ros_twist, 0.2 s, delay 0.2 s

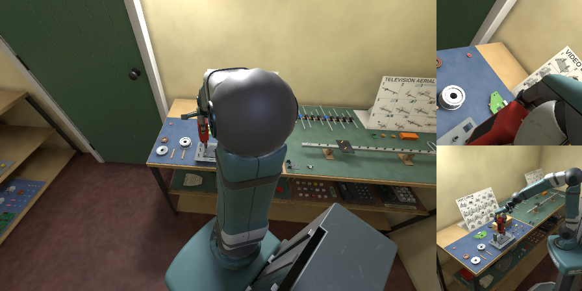R 457 -216 218, 0 3 -100, 85 -53 -2, 37, tips 19 19 124, 21 70 126, 4 72 125. Base. Head -43 49. Camera -3 120 735, 49 -45 -75, -68 -73 0

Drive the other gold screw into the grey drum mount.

twist: {linear: {x: 0.000, y: -0.002, z: -0.008}, angular: {x: 0.10, y: -0.07, z: -0.14}}
gripper: {position: 0.022}
thumb: {thumb_x: 0.000, thumb_y: 0.000, thumb_z: 0.000}
index: {index_x: 0.000, index_y: 0.000, index_z: 0.000}
middle: {middle_x: 0.000, middle_y: 0.000, middle_z: 0.000}
cmd_vel: {linear: {x: 0.000, y: 0.000}, angular: {z: 0.00}}
head: {pan: 0.00, tilt: 0.00}
